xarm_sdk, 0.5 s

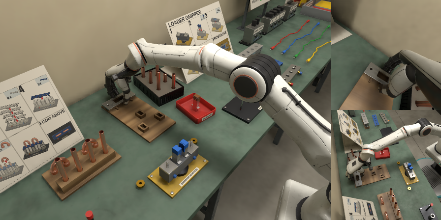R 895 -171 33, 0 0 -100, 96 -26 0, 50, tips 21 31 177, 34 102 178, 9 103 178, -14 57 94, -31 56 85. Base. Camera 314 508 724, 35 -67 -66, -88 -47 1
arm.set_servo_cartesian([894.9, -171.3, 33.1, -179.9, 0.2, 74.7])
arm.set_gripper_position(312)
arm.move_thumb(21.4, 31.2, 176.6)
arm.move_index(33.6, 102.0, 177.9)
arm.move_middle(8.7, 103.2, 177.8)
arm.move_ring(-13.8, 57.3, 93.7)
arm.move_little(-30.5, 55.6, 84.7)
base.move(0.0, 0.0, 0.0)

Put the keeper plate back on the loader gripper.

arm.set_servo_cartesian([895.0, -171.4, 32.6, -180.0, 0.2, 74.7])
arm.set_gripper_position(194)
arm.move_thumb(24.0, 61.8, 168.6)
arm.move_index(31.6, 86.9, 174.9)
arm.move_middle(8.7, 87.3, 173.3)
arm.move_ring(-13.7, 57.2, 87.0)
arm.move_little(-29.0, 56.7, 78.3)
base.move(0.1, -0.1, 0.0)
